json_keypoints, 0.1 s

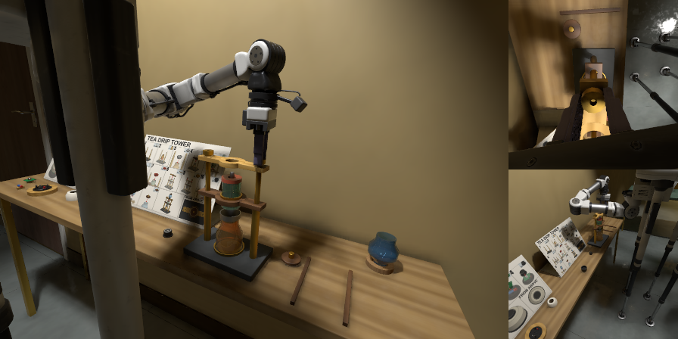R 472 -227 299, 0 -1 -100, -100 -4 0, 27. Base. Camera -72 -369 432, 92 26 -28, 29 -96 6
{"arm": {"points": [471.3, -226.8, 419.0, 495.5, -226.5, 299.1, 448.2, -228.4, 298.9]}, "base": [0.0, 0.0, 0.000]}

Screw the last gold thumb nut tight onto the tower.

{"arm": {"points": [471.6, -226.5, 419.2, 492.8, -227.3, 299.3, 451.4, -227.3, 299.1]}}
